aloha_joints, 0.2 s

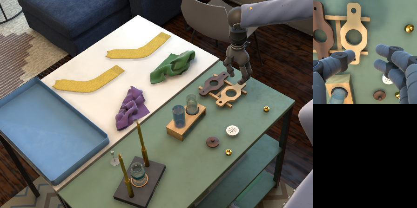R joints 114 41 -129 91 -68 18 -52, 822 -374 168, -1 0 -100, -99 -16 1, 34, tips 0 -29 176, 15 28 178, -15 28 178. Torso joints 684. Camera -234 614 1576, 60 -31 -73, -56 -82 -11
[1.990, 0.711, -2.246, 1.585, -1.192, 0.314, -0.904, 0.23, 0.000, -0.029, 0.176, 0.015, 0.028, 0.178, -0.015, 0.028, 0.178, 0.684]

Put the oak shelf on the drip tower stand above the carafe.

[1.963, 0.719, -2.248, 1.587, -1.167, 0.285, -0.915, 0.23, 0.000, -0.029, 0.176, 0.015, 0.028, 0.178, -0.015, 0.028, 0.178, 0.684]
